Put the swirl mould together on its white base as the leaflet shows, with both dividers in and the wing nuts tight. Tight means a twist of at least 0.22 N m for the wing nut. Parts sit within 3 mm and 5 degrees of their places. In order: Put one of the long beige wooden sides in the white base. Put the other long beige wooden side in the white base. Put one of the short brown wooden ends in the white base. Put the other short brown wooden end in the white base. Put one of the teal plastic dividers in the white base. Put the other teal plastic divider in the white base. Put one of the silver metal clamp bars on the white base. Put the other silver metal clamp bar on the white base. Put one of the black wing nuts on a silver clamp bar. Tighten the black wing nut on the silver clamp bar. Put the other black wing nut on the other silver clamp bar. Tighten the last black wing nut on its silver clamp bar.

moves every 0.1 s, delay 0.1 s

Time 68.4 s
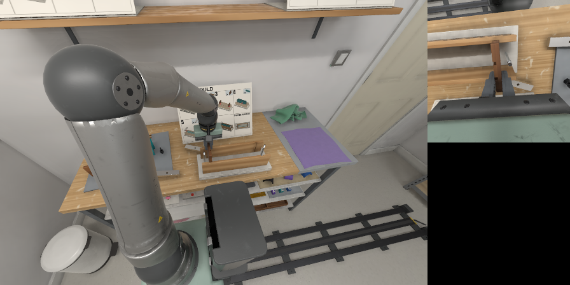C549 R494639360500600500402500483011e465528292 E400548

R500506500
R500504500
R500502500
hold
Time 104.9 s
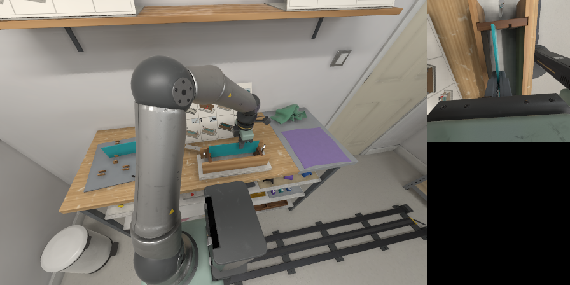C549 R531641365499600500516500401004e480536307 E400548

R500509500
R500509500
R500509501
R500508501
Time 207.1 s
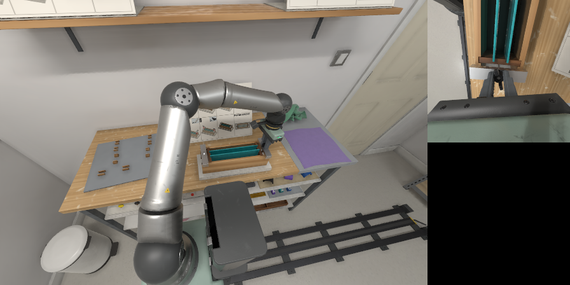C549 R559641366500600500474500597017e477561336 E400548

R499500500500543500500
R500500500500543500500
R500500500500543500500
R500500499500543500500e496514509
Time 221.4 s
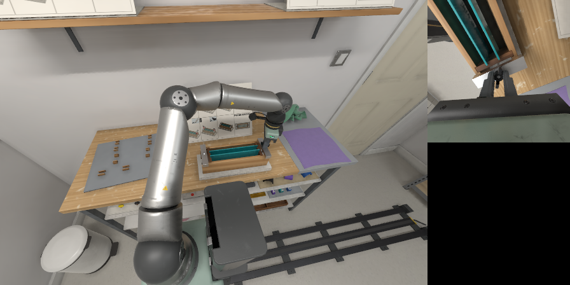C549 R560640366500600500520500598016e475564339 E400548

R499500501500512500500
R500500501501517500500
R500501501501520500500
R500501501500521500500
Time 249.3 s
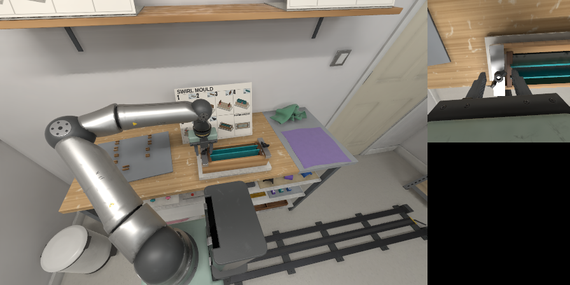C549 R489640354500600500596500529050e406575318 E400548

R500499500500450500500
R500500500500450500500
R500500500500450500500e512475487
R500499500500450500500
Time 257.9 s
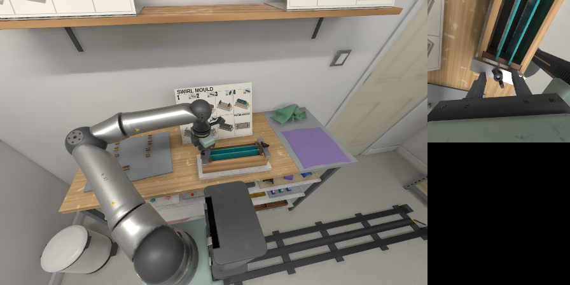C549 R489640354500600500559500419050e403590324 E400548

R500500500500462500500e502484494
R500500500500454500500
R500500500500451500500e503478491
R500500500500450500500
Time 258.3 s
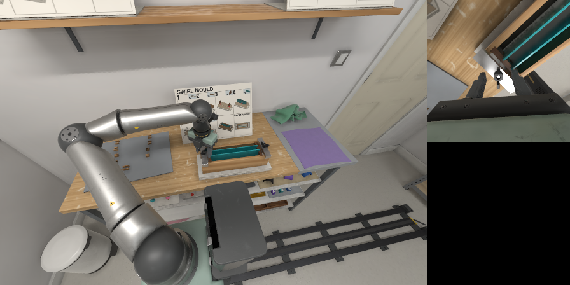C549 R489640354500600500588500453050e404583322 E400548

R500500500500450500500e505477489
R500499500500450500500
R500499500500450500500e507476489
R500500501500450500500
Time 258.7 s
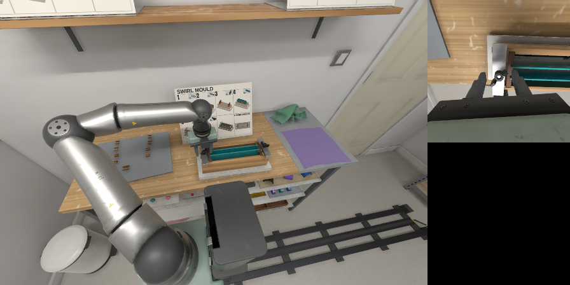C549 R488640354500600500593500537050e407572317 E400548

R500500501500450500500
R500499500500450500500e511475486
R500500500501450500500
R500500500500450500500e515475487
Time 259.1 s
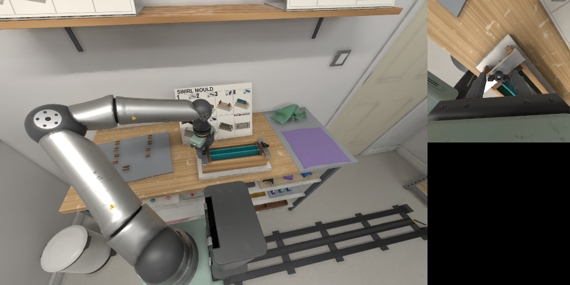C549 R488640354500600500540500592050e411561312 E400548

R501499499500450500500
R500500500500450500500e518476486
R500500500500450500500
R500499500500450500500
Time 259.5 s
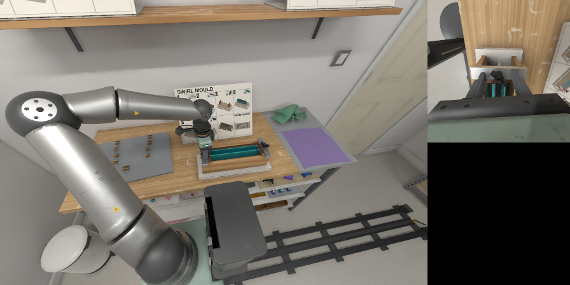C549 R488640354500600500464500593050e419550306 E400548

R500499500500450500500e523478485
R500500500500450500500
R500500500500450500500
R501500500501450500500e526483487
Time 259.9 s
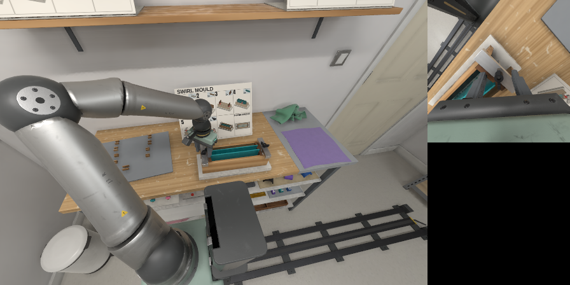C549 R489640354500600500409500540050e431539299 E400548

R500500500501451500500
R499500500500451500500
R500500499500450500500
R500500500500450499500e521491491
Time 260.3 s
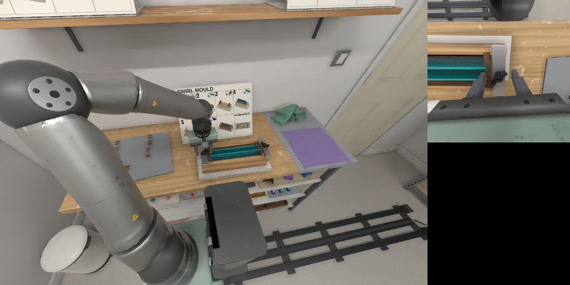C549 R489640354499600500403500474050e443532293 E400548

R500500500500450499500
R500500500500450500500
R501500499500450500500
R500500499500451500500
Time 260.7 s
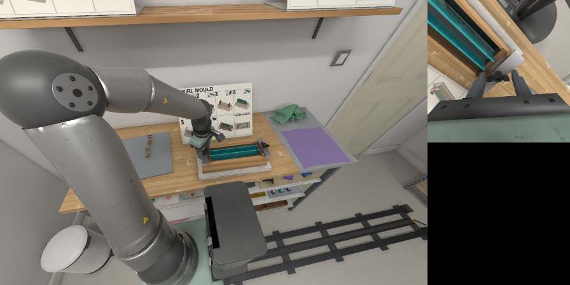C549 R489640354500600500450500414050e453529290 E400548

R499500500500450500500
R500500500500451500500
R500500500500459500500
R500500500500469500500
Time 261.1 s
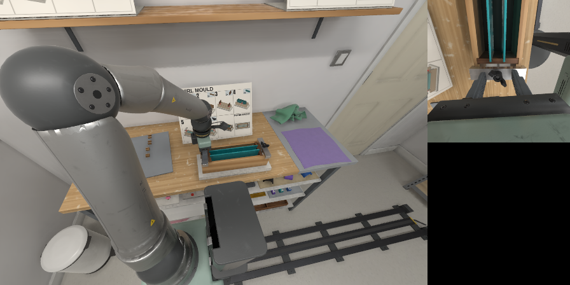C549 R489640354500600500524500403050e459527288 E400548

R500500500500483500500
R500500500500495500500
hold
hold
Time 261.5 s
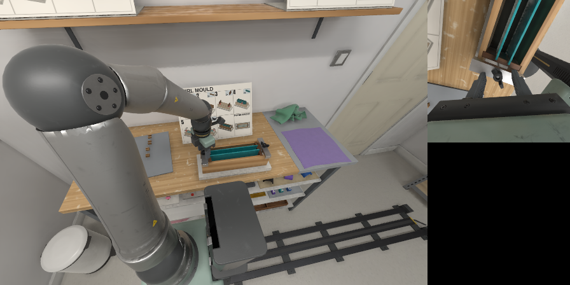C549 R489640354500600500559500420050e460527287 E400548

R500500501500500500484
hold
hold
hold
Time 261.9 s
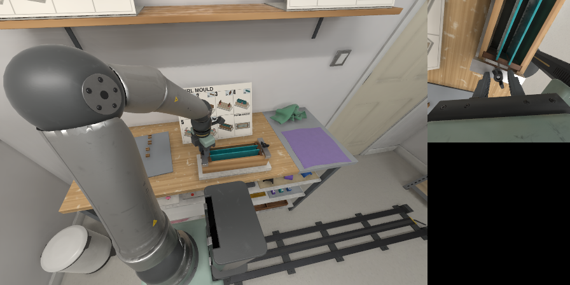C549 R489640354500600500560500420034e460527287 E400548

R500500500500500500466
hold
hold
hold
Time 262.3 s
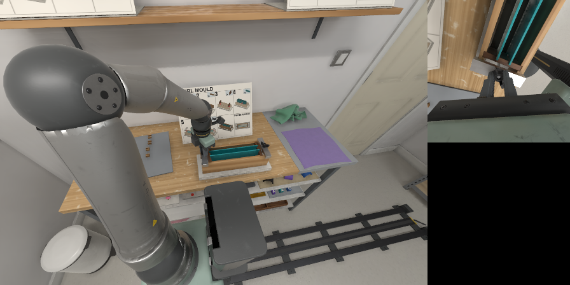C549 R489640354500600500560500420016e460527287 E400548

R500500500500506500500e496501501
R500500500500517500500
R500500500500529500500
R500500500500539500500
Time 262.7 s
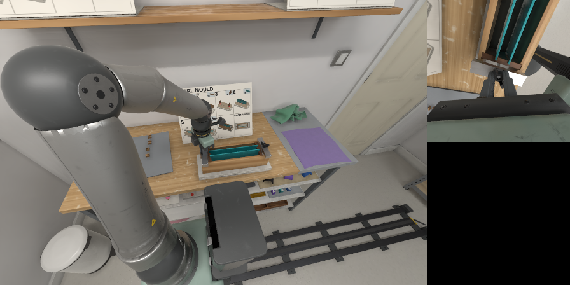C549 R489640354500600500549500413016e459527288 E400548

R500500500500543500500
R500500500500544500500
R500500500500545500500e486503505
R500500500500545500500
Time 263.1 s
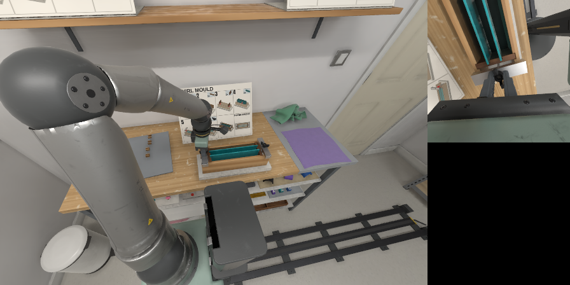C549 R489640354500600500488500401016e455528289 E400548

R500500500500544500500
R500500500500544500500e482506506
R500500500500544500500
R500500500500544500500
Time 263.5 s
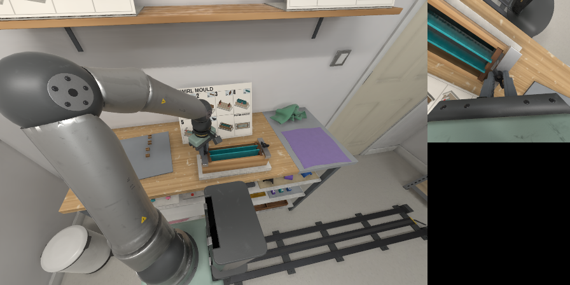C549 R489640354500600500427500432016e448530292 E400548

R500500500500545500500e477510509
R500500500500545500500
R500500500500544500500
R500500500500544500500e474515512
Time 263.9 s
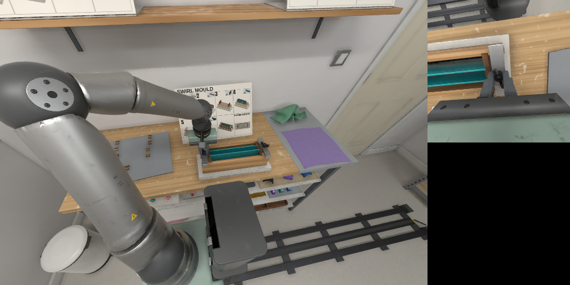C549 R489640354500600501401500486016e438534295 E400548

R500499499499544500500
R499499499499544500500
R499499499500545500500e476520512
R499499499500545500500
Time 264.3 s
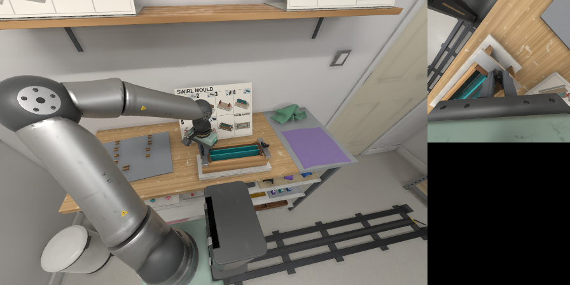C549 R488640354500600500419500559016e428542300 E400548

R499499499500544500500
R499499499500544500500e480523514
R499499500499544500500
R499499500499544500500
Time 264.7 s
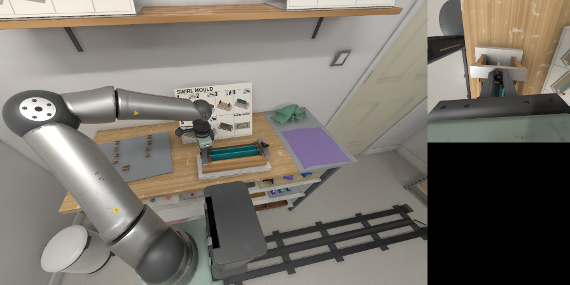C549 R488641354500600501476499597016e418551306 E400548

R499499500500545500500e485524512
R499499500500545500500
R499499500500544500500e488524512
R500499500500544500500
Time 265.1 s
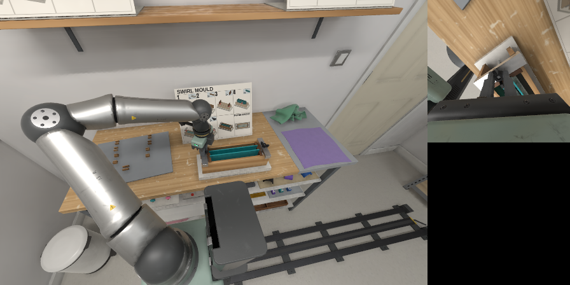C549 R488640354500600500535500594016e411562312 E400548

R500499500500544500500e491523511
R500499500500545500500
R500499500500545500500e493523511
R500499500500544500500
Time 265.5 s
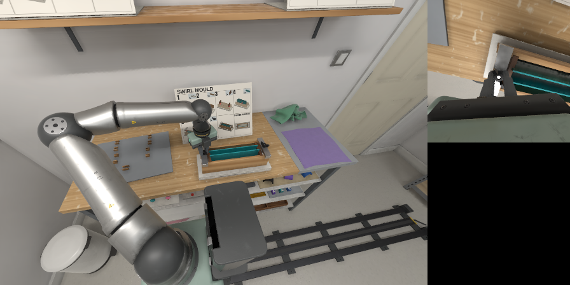C549 R488640354500600500587500550016e407572317 E400548

R500500500500544500500e495522510
R500499500500545500500
R500499500500545500500e497521509
R501499500500545500500
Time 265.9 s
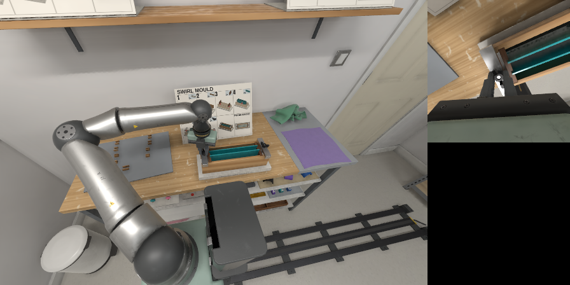C549 R489641354500600500597500475016e404582321 E400548

R501499500500540500500
R501499500500533500500e499515506
R501499500500522500500
R501499500500510500500
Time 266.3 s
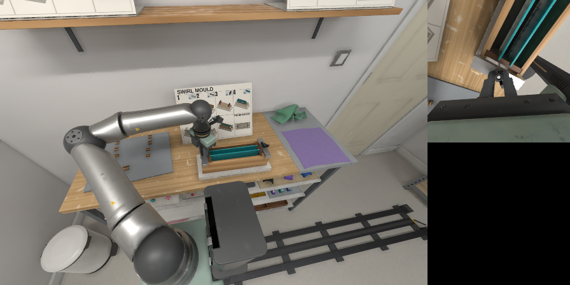C549 R489641354500600500569500428016e403590324 E400548

hold
hold
R501499500500499500534
hold
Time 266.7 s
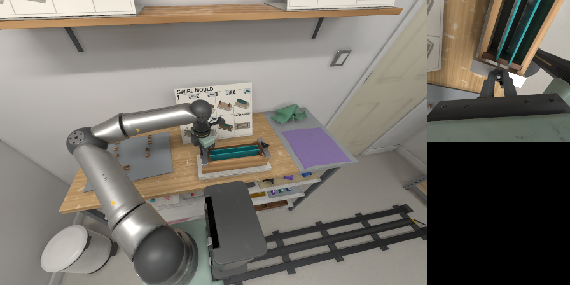C549 R489641354500600500558500418016e403591325 E400548

hold
R500500499
R500500499500498500500
R500500500500487500500
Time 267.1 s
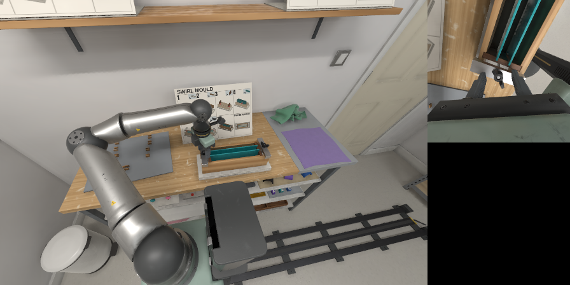C549 R489640354500600500558500419050e404591325 E400548

R500500500500474500500e500490496
R500500500500462500500
R500500500500454500500e501480491
R500499500500451500500
